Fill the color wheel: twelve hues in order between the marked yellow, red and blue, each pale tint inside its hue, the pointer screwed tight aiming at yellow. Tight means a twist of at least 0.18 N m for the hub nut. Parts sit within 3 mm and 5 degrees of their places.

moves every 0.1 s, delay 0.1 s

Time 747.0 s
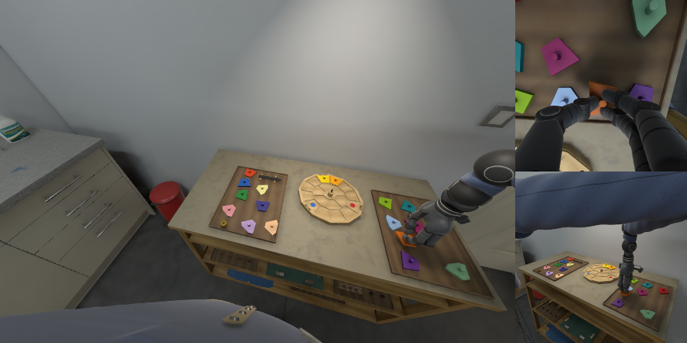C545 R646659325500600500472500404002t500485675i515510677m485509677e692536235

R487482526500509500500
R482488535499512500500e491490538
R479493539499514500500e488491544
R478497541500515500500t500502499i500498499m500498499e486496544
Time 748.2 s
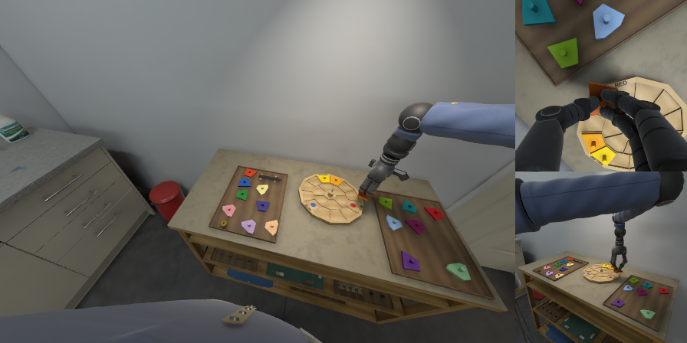C545 R623653374500600499421500439000t500486675i515509677m485508677e673531283

R479502539501514500500e476506536
R482506533501512500500
R486509525501509499500
R492512513501505499500
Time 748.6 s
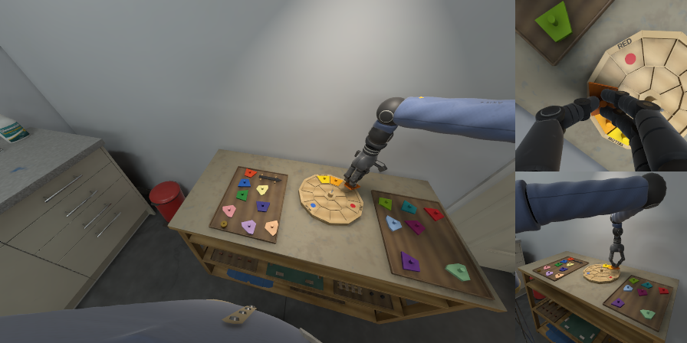C545 R615657390500600499410499456000t500486675i515509677m485508677e663534298

R497511504501502500500
R499508500
R499505499
hold
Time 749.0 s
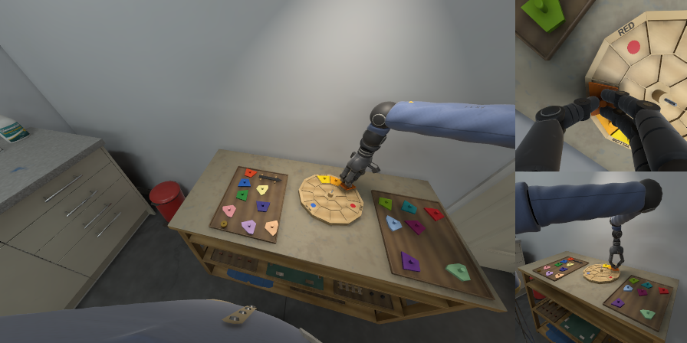C545 R614661393500600500409500459000t500486675i515509677m485508677e661538302

hold
hold
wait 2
R498499498500501500500
R498501498500502500500
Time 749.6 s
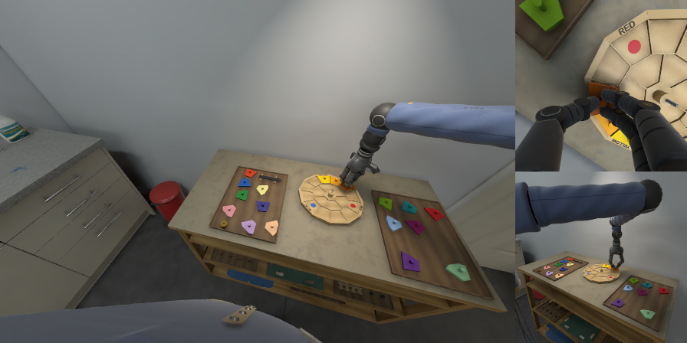C545 R614662393500600500409500458000t500486675i515509677m485508677e661539302

R498502498500502500500
R498501499500502499500
R498501499
R498501500
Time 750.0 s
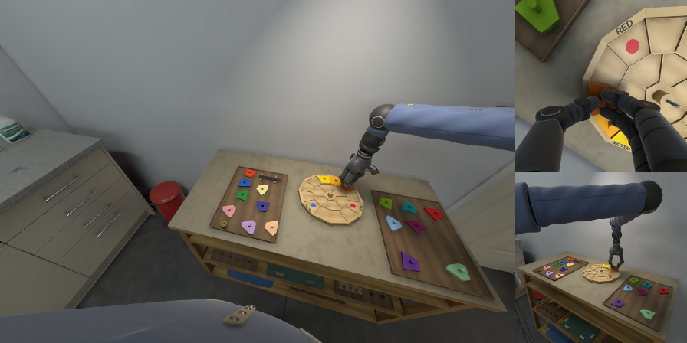C545 R613663392500600500408500461000t500486675i515509677m485508677e661540302

R499502500
R499502500
R499503500
R499502500
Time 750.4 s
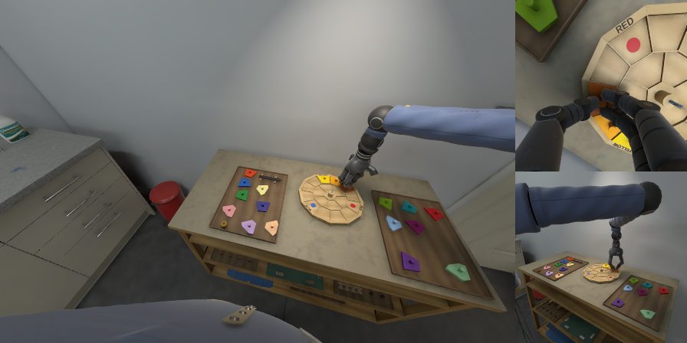C545 R613665392500600500408500461000t500486675i515509677m485508677e660541303

R499501499
R499499499
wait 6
Rt500499500i500501500m500502500
Rt500496501i500507501m500507501
Rt500494501i500510501m500510501
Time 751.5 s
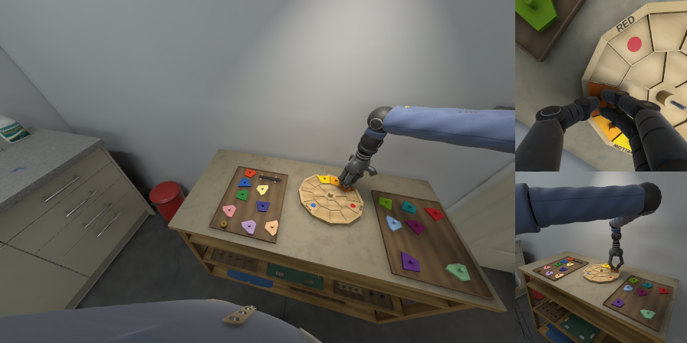C545 R613665392500600500408500461000t500486675i515509677m485508677e661541303

Rt500494501i500510501m500510501
Rt500495501i500508501m500508501
R499499499t500496501i500506501m500506501
R499496499t500498501i500505501m500505501
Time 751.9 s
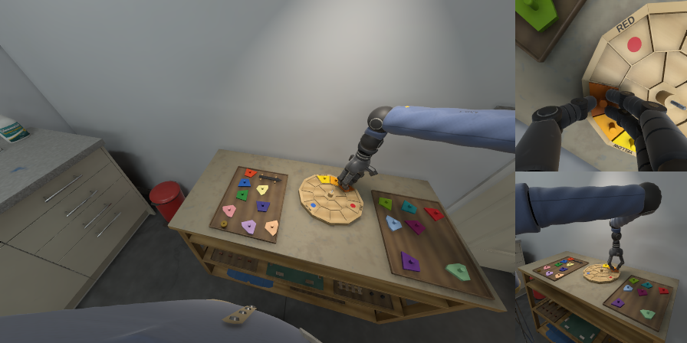C545 R613665393500600500408500461015t500480676i515518677m485518677e661541303

R499493499t500500501
R499488499t500501500i500500501m500500501
R496484500i500498500m500498500
R486482503i500497500m500497500e493488506
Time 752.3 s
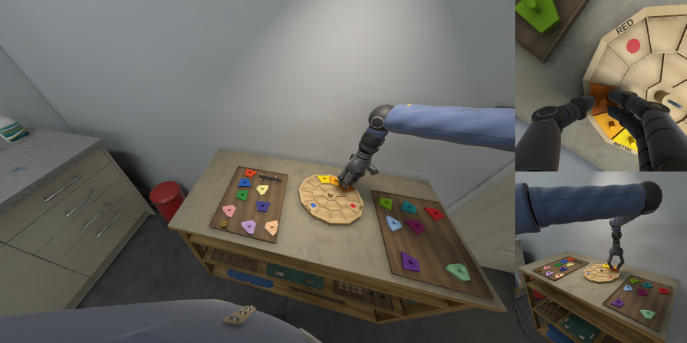C545 R613662392500600500408500461020t500479677i515522679m485522679e661539302

R474484506500501500500e484480514
R463488508e479484520
R457491509e478495522
R455494510e477501523
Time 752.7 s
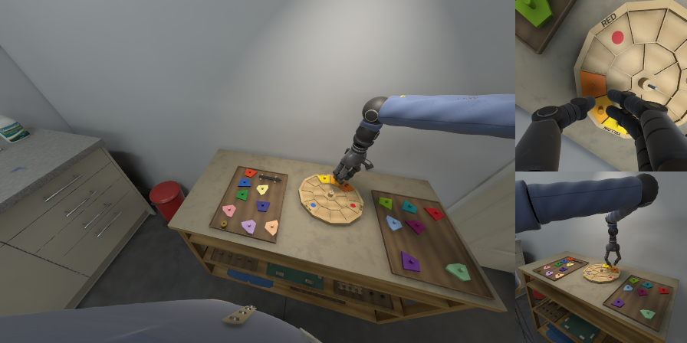C545 R604656395500600500407500462017t500479677i515519678m485519678e655532307

R454497510500501501500e476504523
R454497510e474504524
R454498509
R452499510
